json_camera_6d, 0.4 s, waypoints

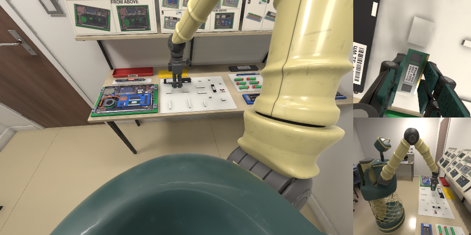R 3 -216 745, 1 60 80, 8 80 -59, 29. Base. Head -27 54. Camera 541, 0 -59 -81
{"arm": {"position": [0.003, -0.216, 0.745], "rotation": [0.997, -0.071, 0.039, 0.081, 0.801, -0.594], "gripper": 0.029}, "base": [0.000, 0.000, 0.000], "head": [-0.471, 0.938]}

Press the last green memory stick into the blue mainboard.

{"arm": {"position": [-0.157, -0.180, 0.717], "rotation": [0.997, -0.067, 0.047, 0.082, 0.795, -0.601], "gripper": 0.021}, "base": [0.000, 0.000, 0.000], "head": [-0.471, 0.938]}
